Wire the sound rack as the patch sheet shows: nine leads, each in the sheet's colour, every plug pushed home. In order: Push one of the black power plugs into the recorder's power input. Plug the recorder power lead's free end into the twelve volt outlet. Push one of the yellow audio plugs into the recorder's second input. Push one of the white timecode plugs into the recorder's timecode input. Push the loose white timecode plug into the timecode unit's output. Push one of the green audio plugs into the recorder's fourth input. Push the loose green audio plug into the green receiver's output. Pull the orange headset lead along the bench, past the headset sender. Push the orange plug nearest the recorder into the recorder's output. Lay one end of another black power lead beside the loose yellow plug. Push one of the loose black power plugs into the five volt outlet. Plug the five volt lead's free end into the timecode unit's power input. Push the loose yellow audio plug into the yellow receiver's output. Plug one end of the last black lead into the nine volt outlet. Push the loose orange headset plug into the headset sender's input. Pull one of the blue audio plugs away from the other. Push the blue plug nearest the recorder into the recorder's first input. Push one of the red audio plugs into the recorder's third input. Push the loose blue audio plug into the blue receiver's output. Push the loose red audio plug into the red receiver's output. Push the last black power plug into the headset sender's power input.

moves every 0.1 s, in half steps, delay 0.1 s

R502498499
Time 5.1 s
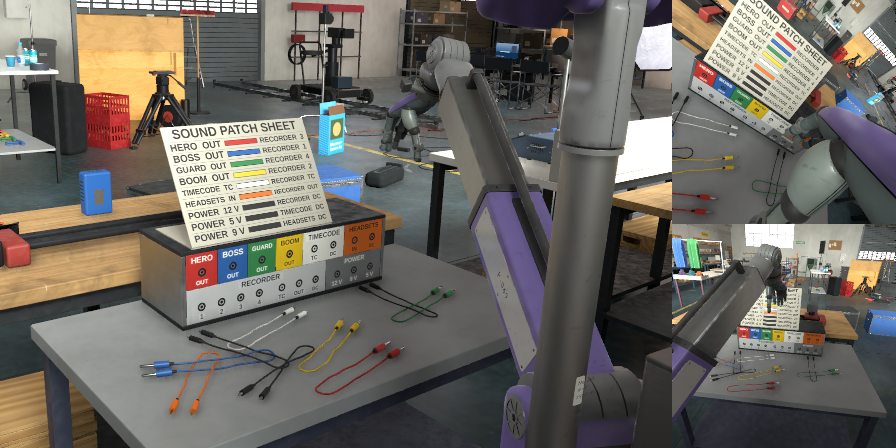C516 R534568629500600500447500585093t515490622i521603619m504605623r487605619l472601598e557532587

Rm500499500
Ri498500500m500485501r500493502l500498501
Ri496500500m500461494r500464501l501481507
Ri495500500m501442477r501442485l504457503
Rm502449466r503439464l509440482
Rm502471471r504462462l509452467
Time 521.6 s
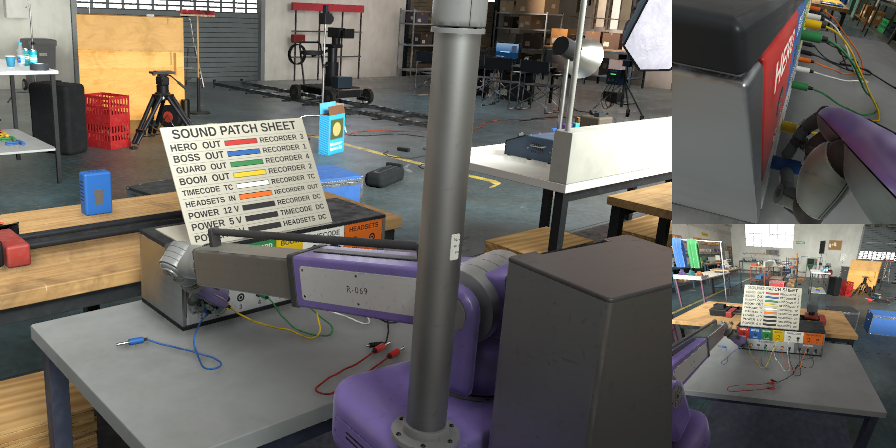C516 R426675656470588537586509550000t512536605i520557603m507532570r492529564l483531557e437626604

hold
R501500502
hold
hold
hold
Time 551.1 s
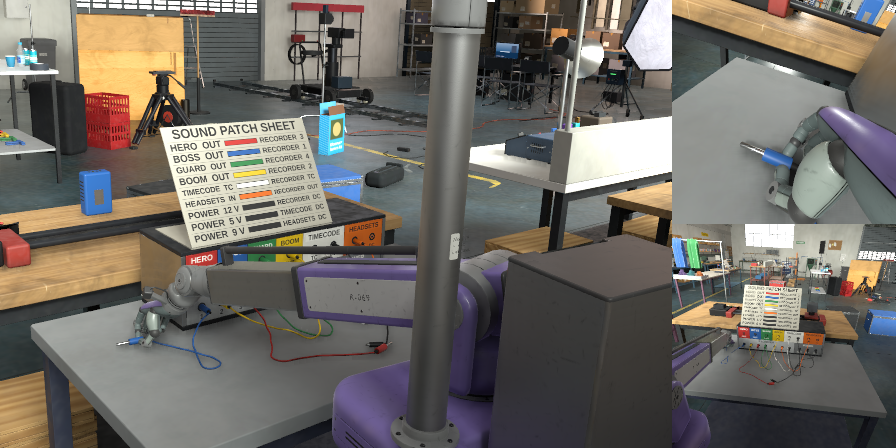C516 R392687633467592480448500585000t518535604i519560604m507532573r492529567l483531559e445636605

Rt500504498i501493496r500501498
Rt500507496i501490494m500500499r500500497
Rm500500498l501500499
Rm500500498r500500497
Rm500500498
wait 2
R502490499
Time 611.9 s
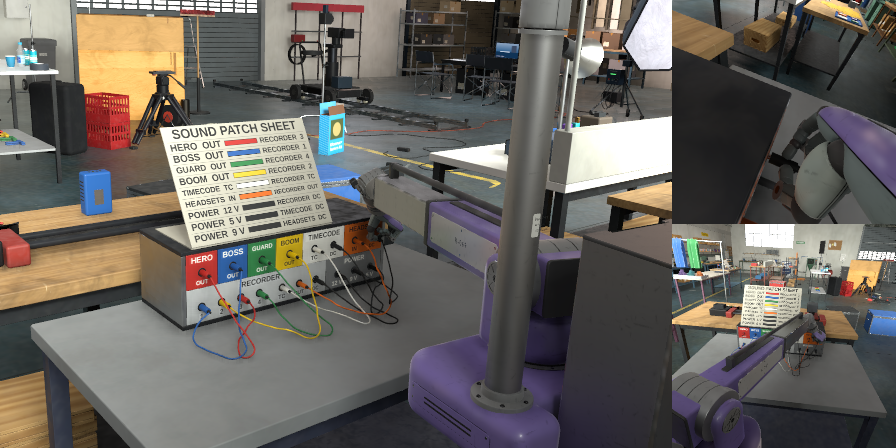C516 R532653739471593522581511557000t514538604i519557603m507532570r492529564l483531556e534604686

R491500508
R491500508t505518487
R489500509
R489500511
hold
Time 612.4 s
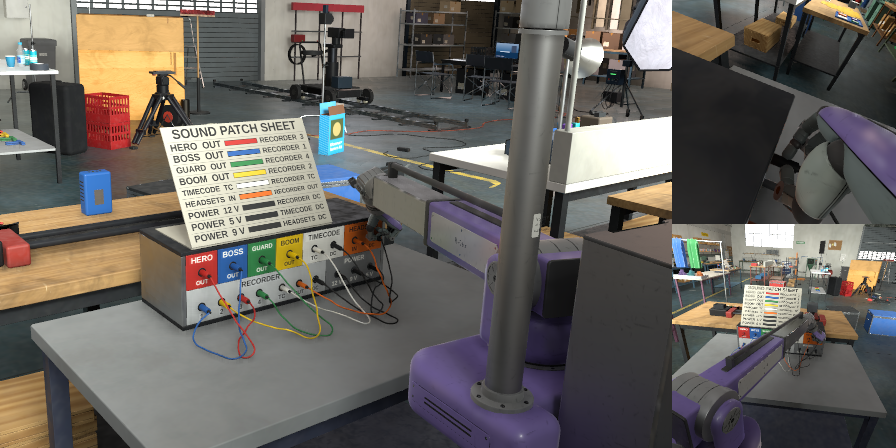C516 R532653740471593522581511557000t513538604i519557603m507532570r492529564l483531556e533604686

hold
R493502505
R496502502t506514491i503486490
R498504501t502505497i501495497r500500499
R496502502t499500500i500501500r500500501
Rt499499500r499500500
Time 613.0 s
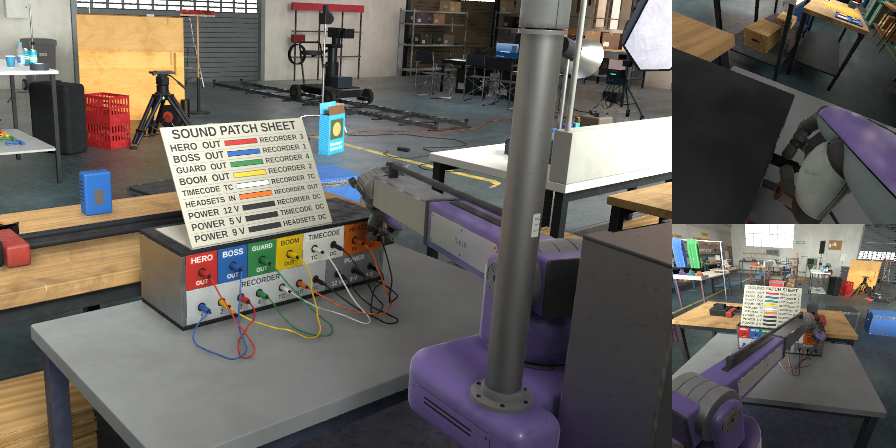C516 R532653740471593523581511557000t513538604i519558603m507532570r492529564l483531556e534604686

Rr500500499
Rt501498500i499500500r500500499
Rt500496501i499502501
Rt501492500i499507501m500500504r500500503l500499504
Rt504492501i499508501m500501507r500499505l499500505
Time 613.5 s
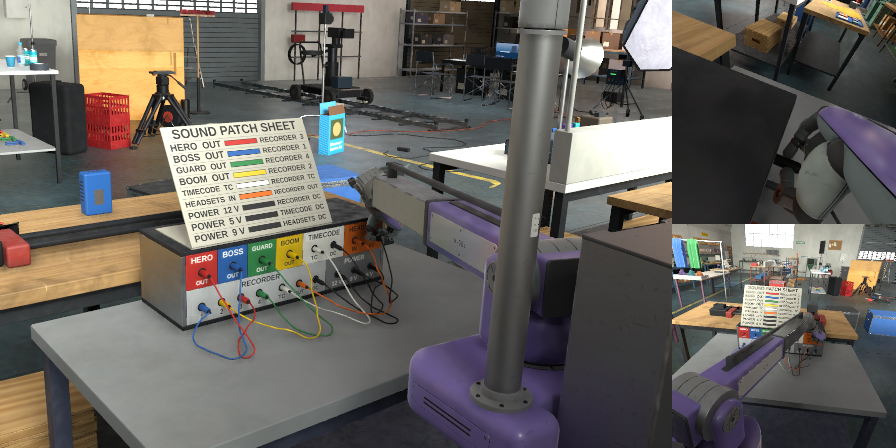C516 R531654740471593522581511558000t512534604i519561604m507532570r492528565l483531556e533604686

Rt505497500i499506501m500500509r499502509l499501509
Ri500501501m499503509r499502507l500500505
Rr500501504l500500506
Ri500498500m500503506r500501503l500501506
Rm500501503r500501503
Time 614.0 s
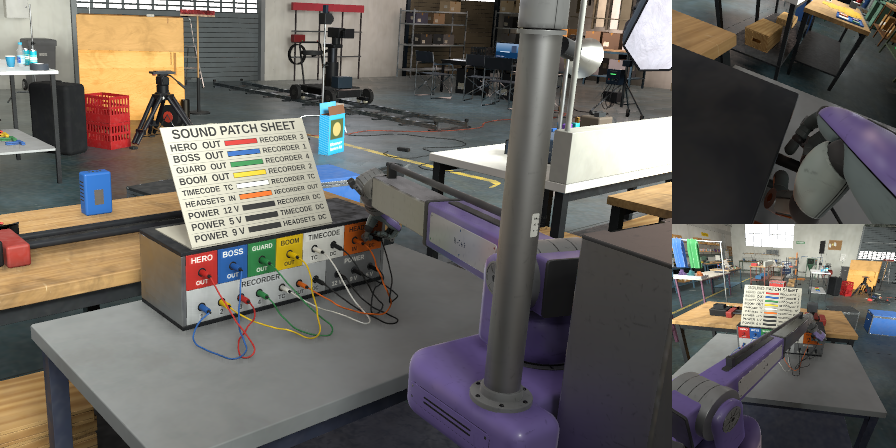C516 R531654740471593522581511558006t517530604i518567605m506535582r492530575l482531566e533604686

R501498497m500501503l500501502
Rm500501502r500501501l500501502
R503496497m500501502
R508492492
R512484486
R516478480
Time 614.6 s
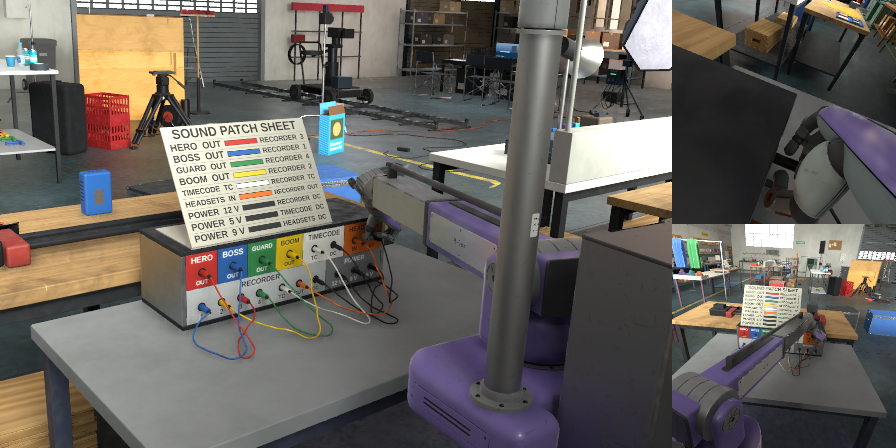C516 R532653740471593522581511558006t517530604i518566605m506536586r492532578l482532570e534603685

R518476477
R523476473
R524478470
R526480469
R523486473
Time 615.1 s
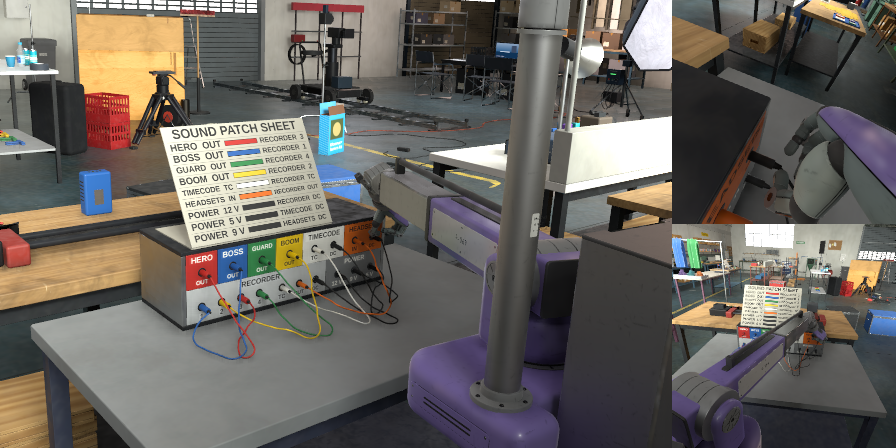C516 R536648733471593522581511558006t517530604i518566605m506536586r492532578l482532570e539598678

R519488479
R512492486
hold
hold
hold
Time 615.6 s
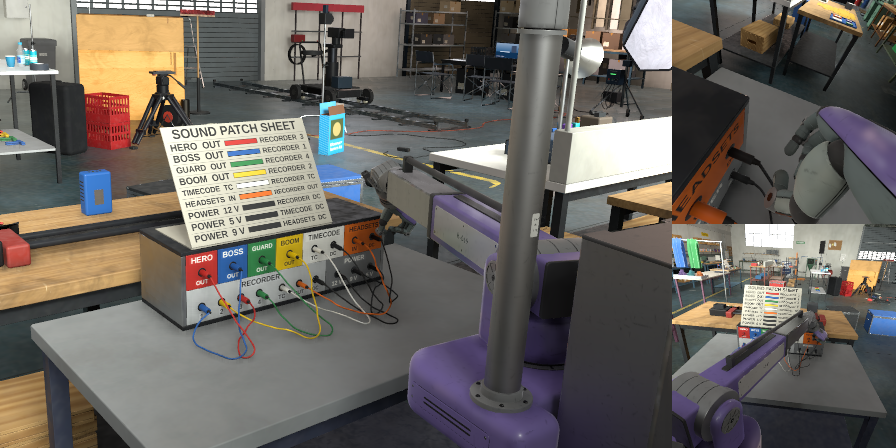C516 R540646730471593522581511558006t517530604i518566605m506536586r492532578l482532570e541597675

R512498482
R523496466t501498500i500501500
R535494448t500495501i499505500
R541492437t500492501i499508500
R547494428t499490502i499510500
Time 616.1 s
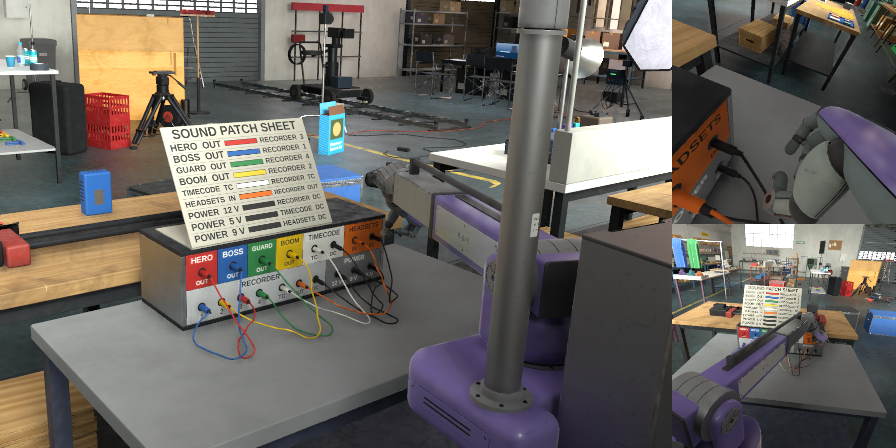C516 R545645721471593522581511558013t517525605i517570605m506536586r492532578l482532570e547597666

R550494424t498490502i498511502
R553496421501500497500t498489507i498510507
R554498418t499488511i499511512
R558498421t499489513i499510514
R557496426t498490509i500510508
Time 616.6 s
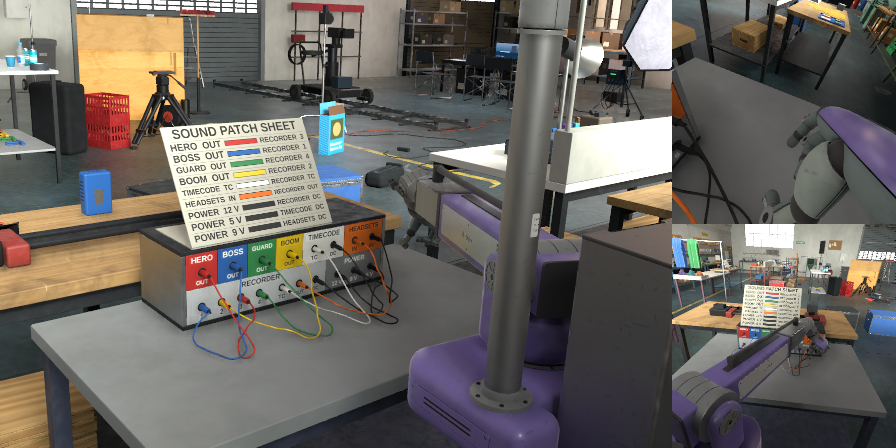C516 R559645701472593523581510558039t515508617i515588619m506536586r492532578l482532570e558597646

R554494427500500500500t500490505i501509502
R548492429t501489502i501509498
R541492437t501488500i501509497
R532492447
R524494464
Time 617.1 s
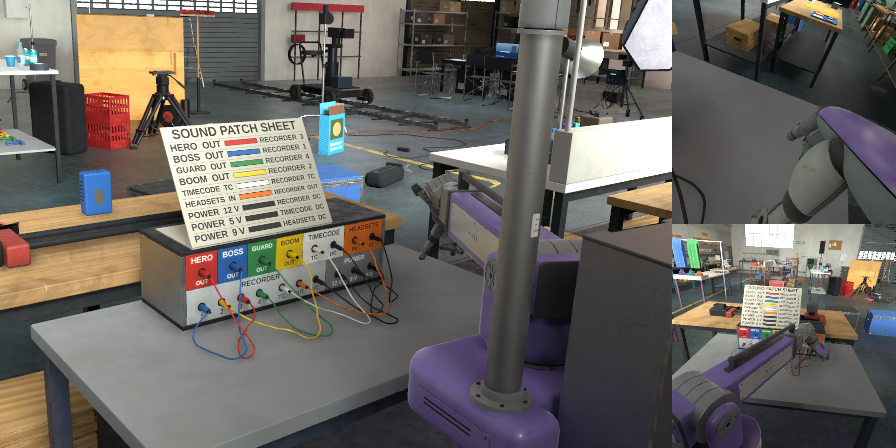C516 R570643685472593524581510558063t515492622i516602619m506536586r492532578l482532570e568596629

R516494476
R508496488
R502498495
hold
hold
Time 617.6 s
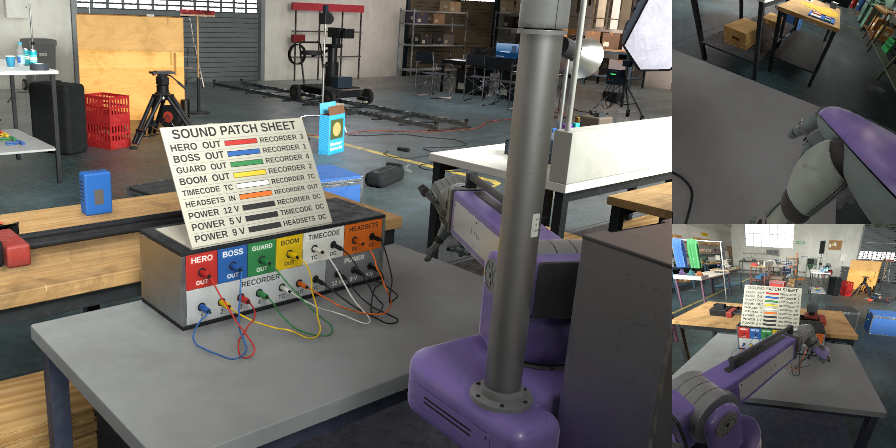C516 R572643682472593523581510558064t515490622i516603619m506536586r492532578l482532570e570595626

hold
hold
hold
hold
hold
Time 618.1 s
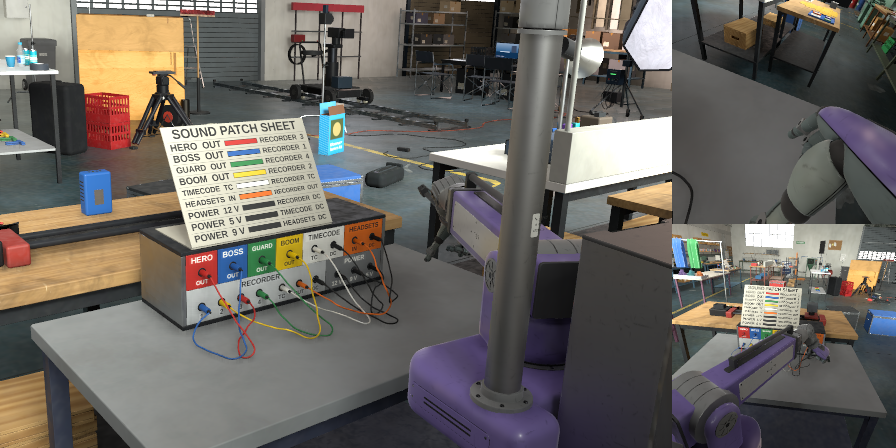C516 R572643682472593523581510558064t515490622i516603619m506536586r492532578l482532570e570595626

hold
hold
hold
hold
hold
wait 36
done
